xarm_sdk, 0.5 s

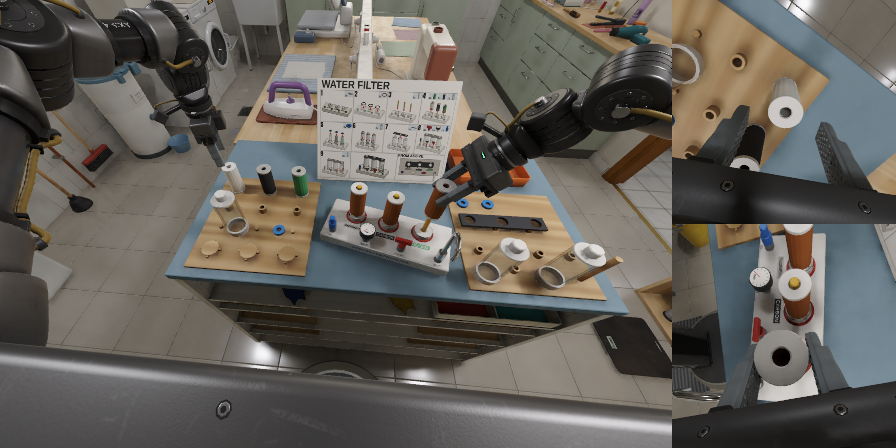R 511 -191 1076, 0 58 -82, 100 0 -1, 42. L 654 377 1033, 0 0 -100, 94 35 0, 66. Camera 124 6 1459, 59 5 -80, 9 -100 0
right.set_servo_cartesian([510.6, -191.0, 1075.9, -179.6, -35.2, 89.8])
right.set_gripper_position(321)
left.set_servo_cartesian([653.9, 377.3, 1032.5, 179.8, 0.0, 110.3])
left.set_gripper_position(508)

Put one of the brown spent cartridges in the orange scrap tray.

right.set_servo_cartesian([510.9, -190.8, 1120.6, -179.6, -35.3, 89.9])
right.set_gripper_position(246)
left.set_servo_cartesian([653.9, 377.3, 1032.7, 179.8, 0.0, 110.3])
